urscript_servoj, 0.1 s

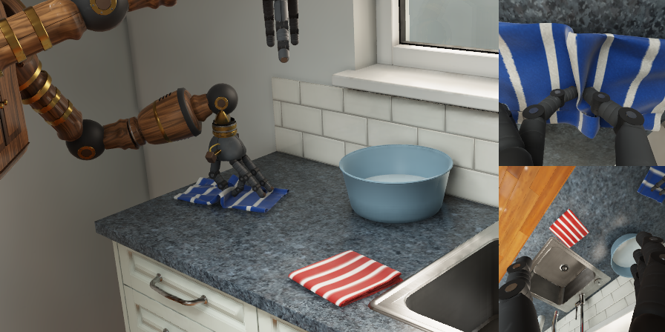R joints 101 -23 15 5 -115 -66, 685 30 446, 0 0 -100, 0 100 0, 126, tips 0 -75 145, 23 74 147, 0 74 147, -23 74 147. L joints 18 27 89 26 -107 -28, 532 416 18, 0 1 -100, -89 45 1, 4, tips 0 10 144, 23 -102 129, 0 -11 146, -23 -100 132. Torso joints 870. Camera 682 -1374 718, -5 94 -34, 100 3 -8
servoj([1.7574, -0.3939, 0.2587, 0.0787, -2.0013, -1.1509]) # right
rq_move(0) # right
set_thumb([0.000, -0.075, 0.145]) # right
set_index([0.023, 0.074, 0.147]) # right
set_middle([0.000, 0.074, 0.147]) # right
set_ring([-0.023, 0.074, 0.147]) # right
servoj([0.3142, 0.4665, 1.5520, 0.4562, -1.8716, -0.4828]) # left
rq_move(248) # left
set_thumb([0.000, 0.010, 0.144]) # left
set_index([0.023, -0.102, 0.129]) # left
set_middle([0.000, -0.011, 0.146]) # left
set_ring([-0.023, -0.100, 0.132]) # left
set_torso([0.870])

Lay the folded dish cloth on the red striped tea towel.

servoj([1.7987, -0.3929, 0.1783, 0.0934, -1.9580, -1.1523]) # right
servoj([0.3134, 0.4635, 1.5395, 0.4535, -1.8646, -0.4876]) # left
rq_move(255) # left
set_thumb([0.000, 0.006, 0.144]) # left
set_middle([0.000, -0.007, 0.146]) # left
set_ring([-0.023, -0.102, 0.129]) # left
